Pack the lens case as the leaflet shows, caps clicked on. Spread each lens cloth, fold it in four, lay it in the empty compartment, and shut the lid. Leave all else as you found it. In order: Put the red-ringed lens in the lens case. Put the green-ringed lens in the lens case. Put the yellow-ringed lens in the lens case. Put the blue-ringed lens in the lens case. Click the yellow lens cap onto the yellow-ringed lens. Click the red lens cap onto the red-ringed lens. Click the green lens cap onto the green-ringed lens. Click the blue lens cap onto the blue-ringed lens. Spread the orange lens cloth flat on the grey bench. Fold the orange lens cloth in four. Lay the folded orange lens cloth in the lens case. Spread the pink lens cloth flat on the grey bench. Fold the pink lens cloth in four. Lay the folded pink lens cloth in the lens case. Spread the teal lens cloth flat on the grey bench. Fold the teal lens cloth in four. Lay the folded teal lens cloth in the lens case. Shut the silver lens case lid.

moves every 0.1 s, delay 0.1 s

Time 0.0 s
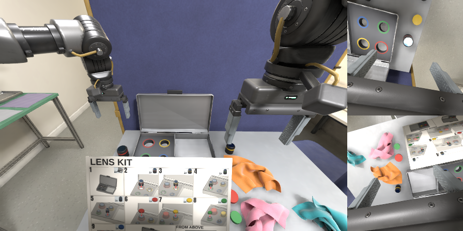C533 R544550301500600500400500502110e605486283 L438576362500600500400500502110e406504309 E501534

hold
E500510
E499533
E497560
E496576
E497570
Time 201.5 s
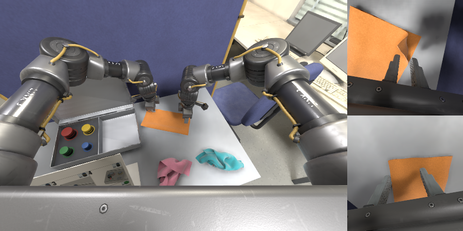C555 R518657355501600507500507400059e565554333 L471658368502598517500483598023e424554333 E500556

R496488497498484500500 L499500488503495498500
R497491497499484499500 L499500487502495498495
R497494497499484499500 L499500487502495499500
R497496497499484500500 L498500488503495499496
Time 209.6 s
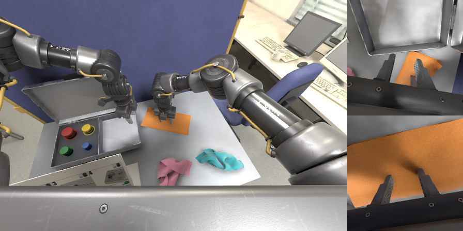C555 R489665352500600500598500480050e535563327 L449636339499600500506500600040e398536326 E500556

R500501500
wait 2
R500500500500500500492
hold
R500500500500500500490
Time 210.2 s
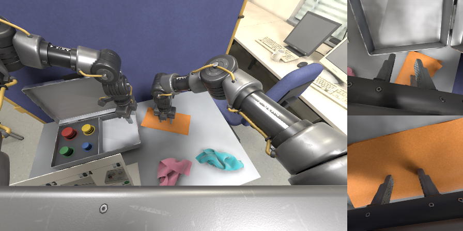C555 R489665352500600500598500480045e535563327 L449636340499600500506500600040e398536326 E500556

hold
R500500500500500500510
hold
hold
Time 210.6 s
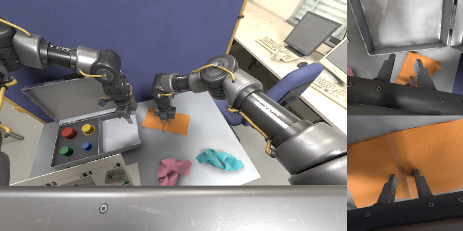C555 R489665352500600500598500480035e535563327 L449636340499600500506500600040e398536326 E500556

hold
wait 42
R500500500500500500493
hold
R500500500500500500493
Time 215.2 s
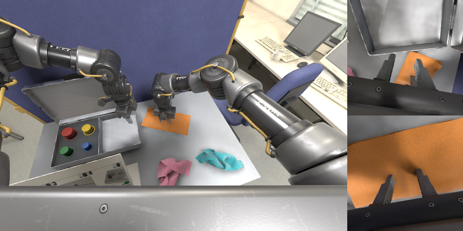C555 R489665352500600500598500480038e535563327 L449636340499600500506500600040e398536326 E500556

hold
R500500500500500500495
hold
hold
hold
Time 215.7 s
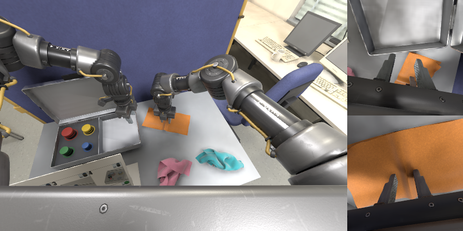C555 R489665352500600500598500480033e535563327 L449636340499600500506500600040e398536326 E500556

R501500499500500500495
hold
hold
hold
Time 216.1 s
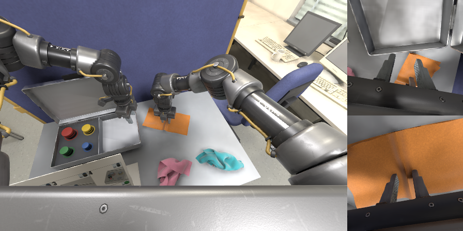C555 R489665352500600500598500480028e535563327 L449636340499600500506500600040e398536326 E500556

R500500500500500500495
hold
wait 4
R500501500500500500493
hold
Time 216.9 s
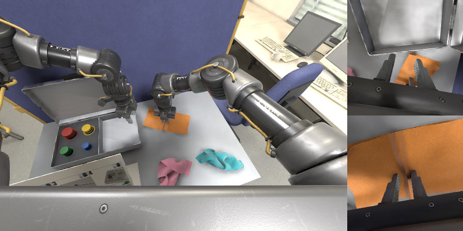C555 R489665352500600500598500480023e535563327 L449636340499600500506500600040e398536326 E500556

hold
hold
R500501500500500500496
hold
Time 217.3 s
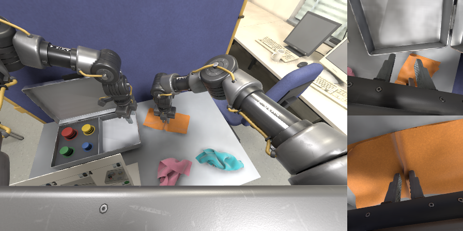C555 R489666352500600500598500480013e535563327 L449636340499600500506500600040e398536326 E500556

hold
hold
R500501500500500500496
hold
hold
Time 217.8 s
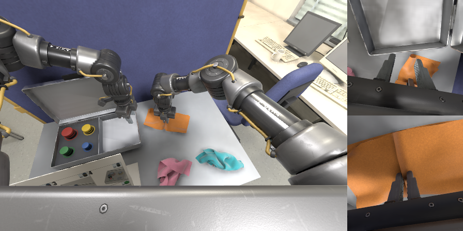C555 R489666352500600500598500480009e535563327 L449636340499600500506500600040e398536326 E500556

hold
R500501500500500500497
hold
R500500499500500500504
hold
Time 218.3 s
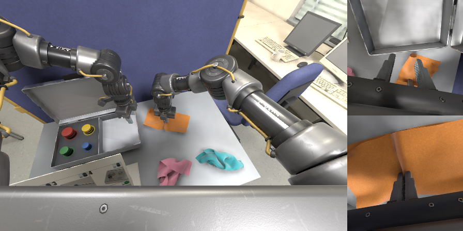C555 R489665352500600500598500480003e535563327 L449636340499600500506500600040e398536326 E500556

R500500500500500500495
hold
hold
hold
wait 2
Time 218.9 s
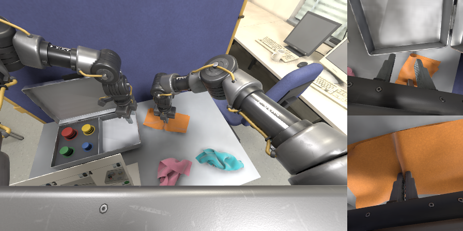C555 R489665352500600500598500480002e535563327 L449636340499600500506500600040e398536326 E500556

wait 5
R500499500
hold
hold
hold
hold
R500501500500500500514
R500501500500500500508
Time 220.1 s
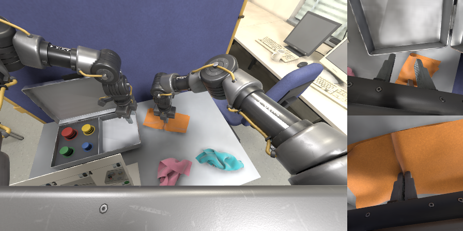C555 R489665352500600500598500480002e535563327 L449636340499600500506500600040e398536326 E500556

hold
R500501500500500500506
hold
hold
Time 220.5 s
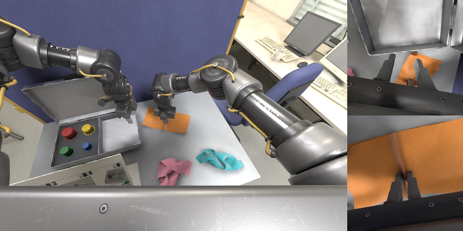C555 R489665352500600500598500480010e535563327 L449636340499600500506500600040e398536326 E500556

hold
R500501500500500500508
hold
R500501499500500500509
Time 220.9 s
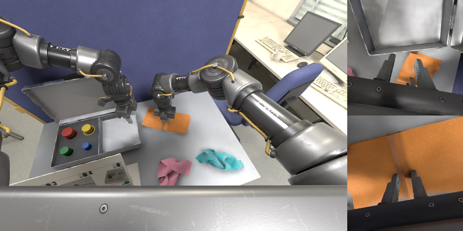C555 R489666352500600500598500480025e535563327 L449636340499600500506500600040e398536326 E500556

hold
R501501499500500500508
hold
R500501500500500500508
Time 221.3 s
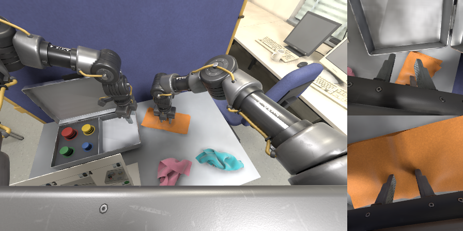C555 R489666352500600500598500480042e535563327 L449636340499600500506500600040e398536326 E500556

hold
R500501500499500500505
hold
R500501500500500500500
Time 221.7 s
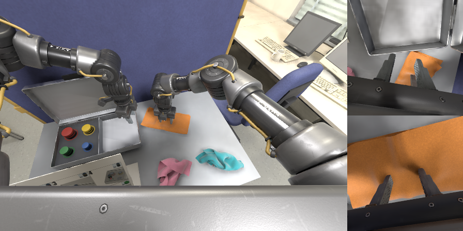C555 R489666352500600500598500480053e535563327 L449636340499600500506500600040e398536326 E500556

hold
R500500500
R500496500
R500492500
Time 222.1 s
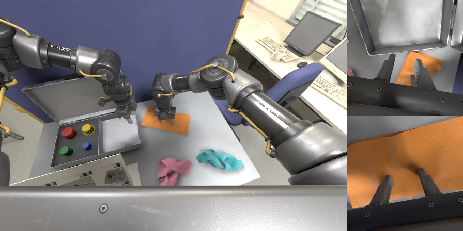C555 R489665352500600500598500480054e535563327 L449636340499600500506500600040e398536326 E500556

R500488500
R500487500
R500490500
hold
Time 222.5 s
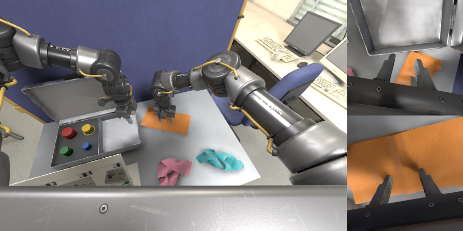C555 R489662352500600500598500480054e536560328 L449636339499600500506500600040e398536326 E500556

hold
hold
hold
R506499499500500500503
R512499498500500501496
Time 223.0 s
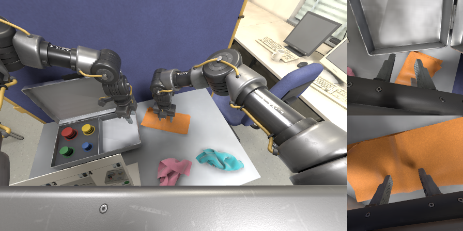C555 R490661351500600500598500480056e537560328 L449636340499600500506500600040e398536326 E500556

R520498497
R524498497500499502490
R528497497500499502500
R529497497500499502500
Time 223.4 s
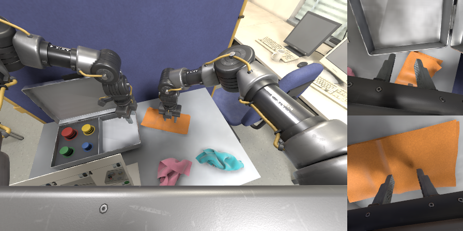C555 R497660350499600500598501480047e544558330 L449636339499600500506500600040e398536326 E500556

R530498496
R530499495500499502495
R529500496
R528502496500499502500
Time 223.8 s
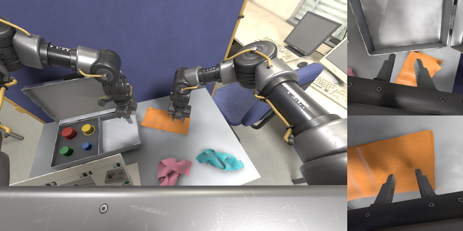C555 R508659349496600501598504481042e558557332 L449636340500600500506500600040e398536326 E500556

R524506497
R519509497500500502500e519502500
R513510498
R508508499
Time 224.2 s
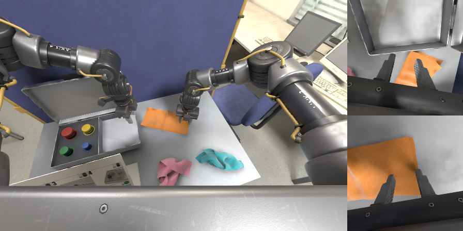C555 R517662348494600501598506482042e570557332 L449636339499600500506500600040e398536326 E500556

R504505499500500501500
hold
hold
R500500500
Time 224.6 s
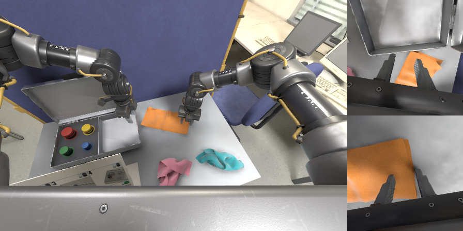C555 R519663347493600501598507482042e571558332 L449636340499600500506500600040e398536326 E500556

hold
R501501500
R501504500
R502506500500500499500
R501506500
R500504500
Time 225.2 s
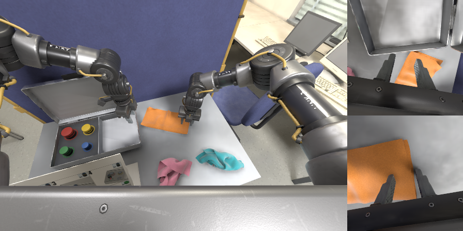C555 R519665348493600501598507482042e571559332 L449636340499600500506500600040e398536326 E500556

R499503499
R499502499500500501496
R498502499
R497502500500500501492
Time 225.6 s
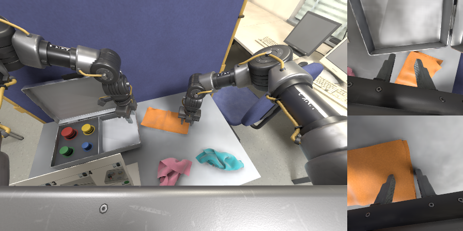C555 R519665348494600501598506482042e571559332 L449636340499600500506500600040e398536326 E500556

R495502500500500502500
R494502500500500502493
R494502500500500503500
R495502500500500503496
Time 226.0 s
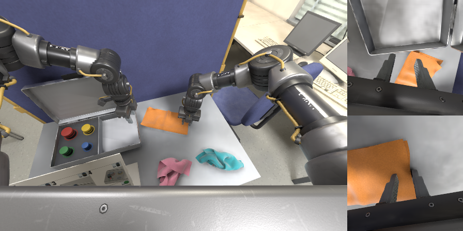C555 R519665348493600501598507482029e570559332 L449636340499600500506500600040e398536326 E500556

R495502500
R493502500501500503493
R493502500501500503500
R494502500500500503500
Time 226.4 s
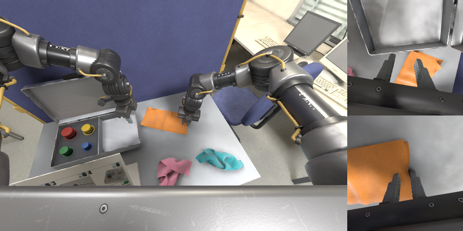C555 R518665348491600501598509482021e571560332 L449636340499600500506500600040e398536326 E500556

hold
hold
hold
R497500500500500500509
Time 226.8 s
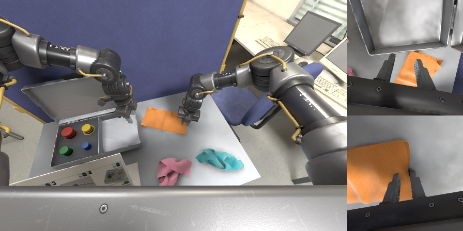C555 R517665348490599502598510482020e572560332 L449636340499600500506500600040e398536326 E500556

R496498500500500499521
R495497501500500498500
R494497501500500497500
R496499501499500496500
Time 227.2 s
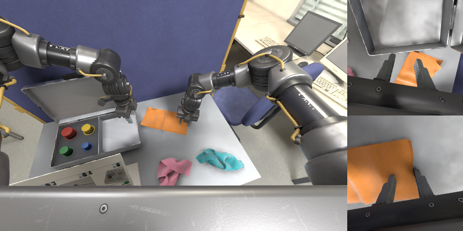C555 R516664348492600501598508482041e569559332 L449636339499600500506500600040e398536326 E500556

R498502501499500496500
R500503500
R501504500
R501504500
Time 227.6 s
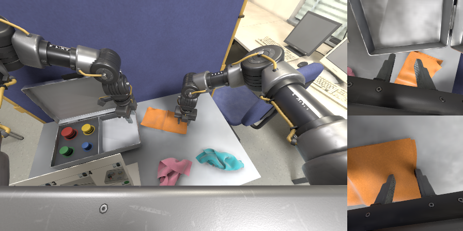C555 R515665348496600500598504482041e565560332 L449636340499600500506500600040e398536326 E500556

R500504500500500500495
hold
R499504500500500500490
R498504500500500501490
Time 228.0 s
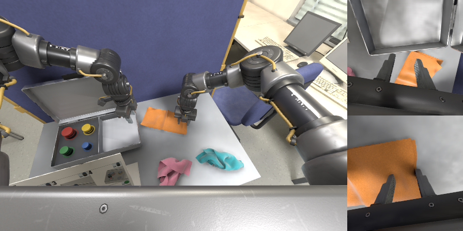C555 R515665349496600501598504481041e565560333 L449636340499600500506500600040e398536326 E500556

R496504500500499501497
R496504500
R496504500500500502495
R496504500
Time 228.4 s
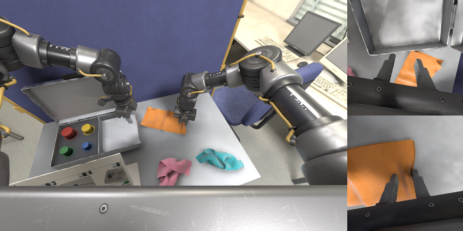C555 R514665349496600501598504482025e564560333 L449636340499600500506500600040e398536326 E500556

R497504500500500502496
R496504500
R496504500500500502500
hold
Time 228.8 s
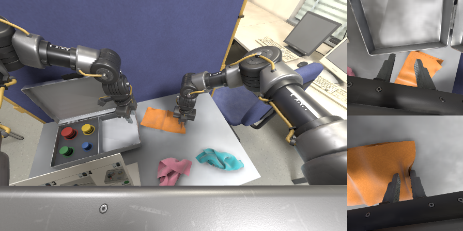C555 R513665349495600501598505482021e564560333 L449636340499600500506500600040e398536326 E500556

hold
hold
R500504499500500501497
R499504499500500501496
R498504500500500501490
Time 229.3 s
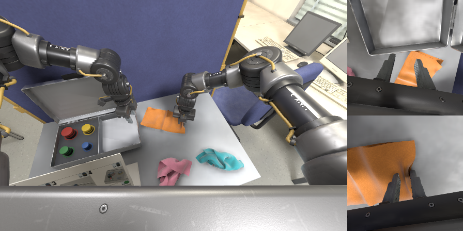C555 R512665349494600501598506482021e564560333 L449636340499600500506500600040e398536326 E500556

R497504500500500502500
R496504500500500503500
hold
R497504500500500503495
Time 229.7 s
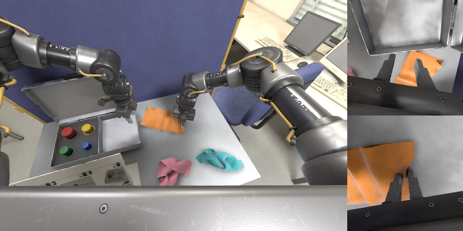C555 R512665349492600501598508481011e565561332 L449636340499600500506500600040e398536326 E500556

R497504500
R497504500500500501497
R497504499
R497504499
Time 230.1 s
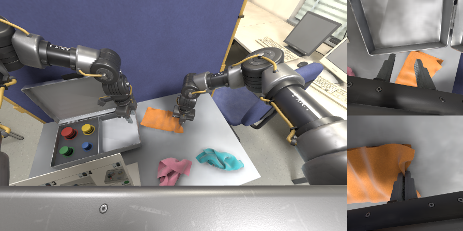C555 R511665349490599502598510482002e566561332 L449636340499600500506500600040e398536326 E500556

R497504499
hold
R498504500
R499503500
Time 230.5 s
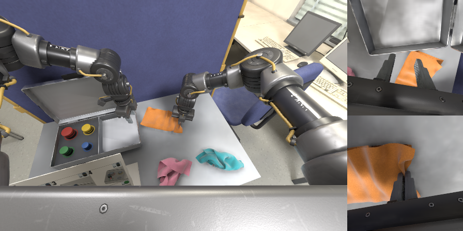C555 R510665349490599502598510482002e565561332 L449636340499600500506500600040e398536326 E500556

R499502500
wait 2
R500501499
R499499499
R499497500
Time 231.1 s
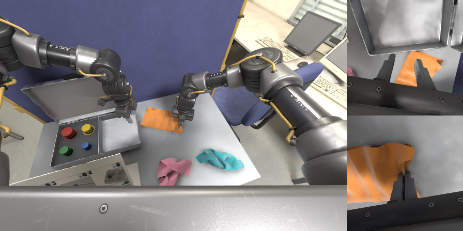C555 R510665349490599501598510482002e565561332 L449636340499600500506500600040e398536326 E500556

R500493500
R500490500
R500488500
R500488500
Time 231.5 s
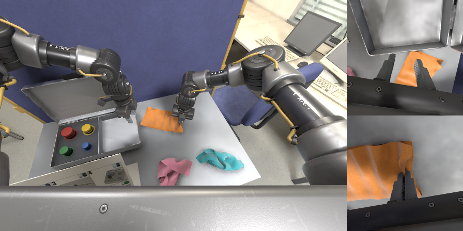C555 R509662349490599501598510482002e565559332 L449636340499600500506500600040e398536326 E500556

R501490500
R501494500
hold
R500499500
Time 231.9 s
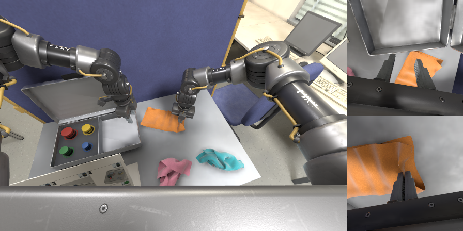C555 R510659349490599501598510482002e566557333 L449636340499600500506500600040e398536326 E500556

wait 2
R500502499
R500504499
R500506500
R499507500
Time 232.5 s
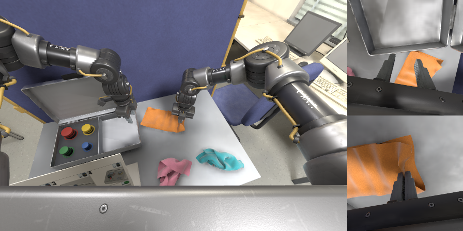C555 R510660349490599501598510482002e566558333 L449636340499600500506500600040e398536326 E500556

R499508500
R500509500
R500507500
R500504500500500500514
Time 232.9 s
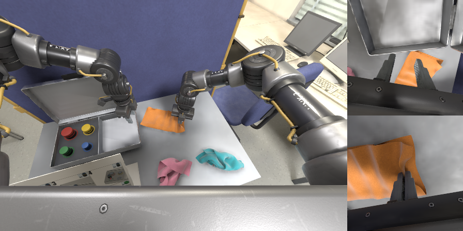C555 R510663349490599501598510481002e565559332 L449636340499600500506500600040e398536326 E500556

R502502499500500500506
R504502499500500500516
R506502499
R506501499500500500514
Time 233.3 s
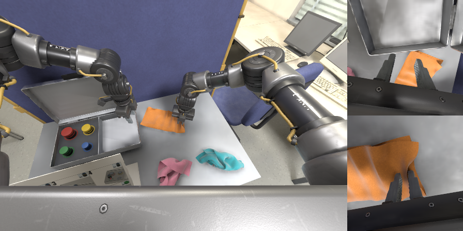C555 R511664349490599501598510482018e566560332 L449636340499600500506500600040e398536326 E500556

R507500499
R506499499500500500510
R506499500
R506499499500500500508
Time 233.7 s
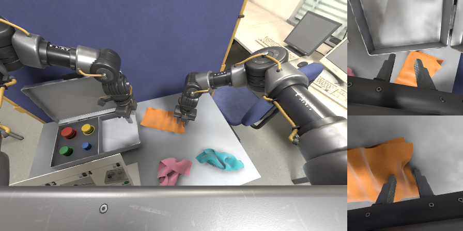C555 R513664348490599501598510482038e568560332 L449636339499600500506500600040e398536326 E500556

R507499499
R506500499500500500504e504496500
R504500500
R502500500
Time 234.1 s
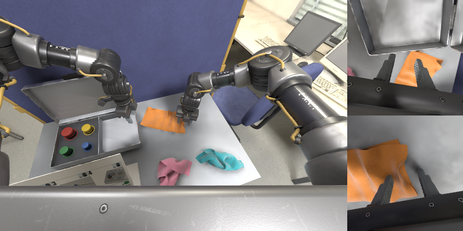C555 R515664348490599501598510481050e570560332 L449636339499600500506500600040e398536326 E500556

hold
R501500500
hold
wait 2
R498501500
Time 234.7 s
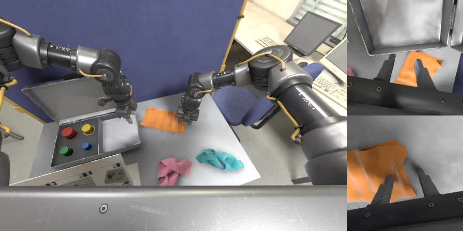C555 R516664348490599501598510482050e570559332 L449636339499600500506500600040e398536326 E500556

R496502500
R494502500
R493502501
R492502501
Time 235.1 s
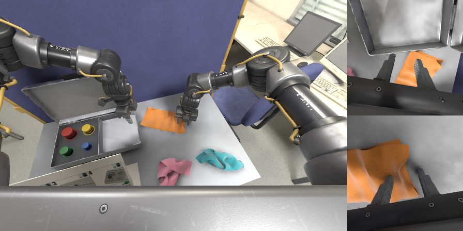C555 R514665348490599501598510482050e568560332 L449636339499600500506500600040e398536326 E500556

R492503501500500499500
R490502501
R489502501
R488502501
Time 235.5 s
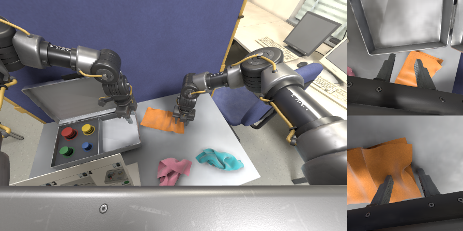C555 R511665349492600501598508481051e565561332 L449636340499600500506500600040e398536326 E500556

R487502502
R488502502
R488502502500499501497
R488502502500499502490
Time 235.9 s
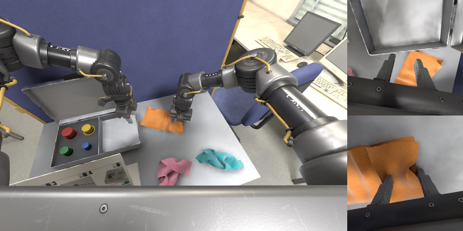C555 R507665350492600501598508481051e561561332 L449636340499600500506500600040e398536326 E500556

R487502502500499502497
R489502502501500502508
R490502502501500501500
R493502501
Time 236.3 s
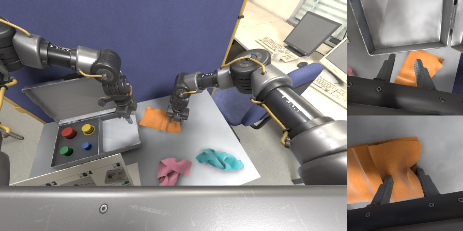C555 R504665350492600501598508482051e558562332 L449636340499600500506500600040e398536326 E500556

R494502501
R495502501
hold
hold
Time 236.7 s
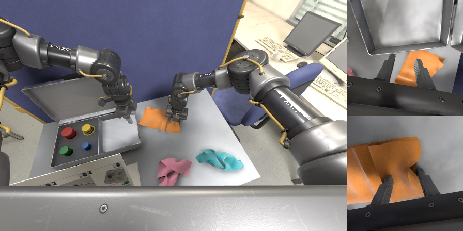C555 R502665350492600501598508482051e556562332 L449636340499600500506500600040e398536326 E500556

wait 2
R497501501
R497497500
R497492500
R500485500
